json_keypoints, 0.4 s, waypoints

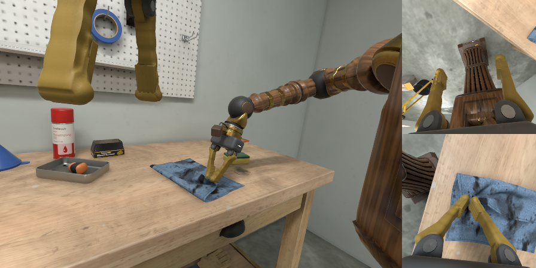R 366 -369 44, 26 31 -91, 77 -63 0, 2. L 430 -16 264, 0 0 -100, 0 -100 0, 100. Camera 330 146 265, 15 -97 -20, -98 -17 9
{"right": {"points": [334.7, -406.7, 153.8, 357.7, -362.2, 44.2, 374.5, -375.9, 44.3]}, "left": {"points": [430.2, -17.0, 383.9, 430.0, -76.5, 263.7, 430.0, 43.5, 264.2]}}

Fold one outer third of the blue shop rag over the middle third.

{"right": {"points": [338.2, -401.1, 141.0, 348.8, -346.4, 31.2, 390.9, -381.0, 31.6]}, "left": {"points": [430.1, -16.8, 383.9, 430.1, -76.4, 263.7, 430.1, 43.6, 264.1]}}
